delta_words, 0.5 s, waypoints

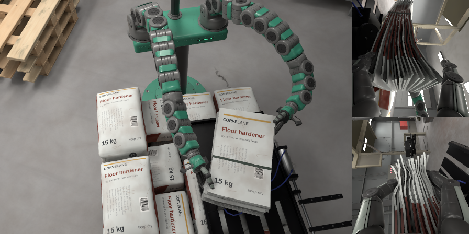R 158 1318 502, 43 11 -89, -6 99 9, 35, tips 0 -22 143, 12 29 147, -12 32 145. L 444 1294 773, -69 0 -73, 0 -100 0, 126, tips 0 75 145, 12 -77 144, -12 -92 136. Camera 2250, 1 84 54, 100 -1 0

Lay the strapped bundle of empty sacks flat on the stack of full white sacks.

R left 110 up 20 near 10 tipaway 1 cw 1 tipright 1 close 16t500527488i500470489m500469492 L left 120 up 20 tipaway 0t500500500i500495498m500494495
